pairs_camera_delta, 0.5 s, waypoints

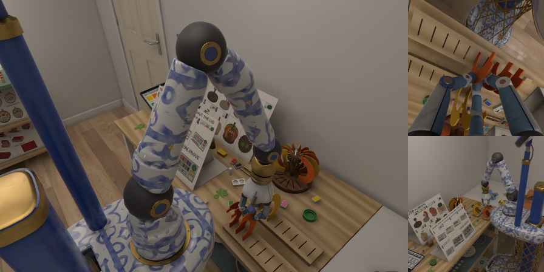R 152 246 841, -5 84 54, -59 -46 66, 0, tips 0 -8 146, 5 4 145, -4 4 145. Base. Camera 821, -6 -80 -60

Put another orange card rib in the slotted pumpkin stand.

position x=+0 y=-131 z=-74 rotation rx=+1.1 ry=+14.0 rz=+10.1 grip=+40 thumb thumb_x=+0 thumb_y=+28 thumb_z=-21 index index_x=-32 index_y=-20 index_z=-32 middle middle_x=+32 middle_y=-20 middle_z=-33 | base forward=+0 left=+0 turn_left=+0.0
